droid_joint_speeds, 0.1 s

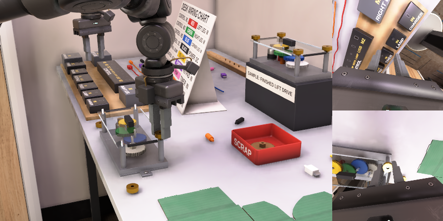R joints 112 44 -119 110 -72 10 130, 496 -334 888, 1 0 -100, 40 -92 0, 23. L joints 119 29 -111 125 -70 17 -66, 434 192 953, 0 0 -100, -94 -33 0, 35. Torso joints 656. Base. Camera 251 -1207 1272, 27 90 -35, 95 -30 -3

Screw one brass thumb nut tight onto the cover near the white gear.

[-0.01, 0.00, 0.01, 0.00, -0.01, 0.00, 0.10, 0.86, 0.00, 0.00, 0.00, 0.00, 0.00, 0.00, 0.00, 0.68, 0.000, 0.000, 0.000, 0.00]
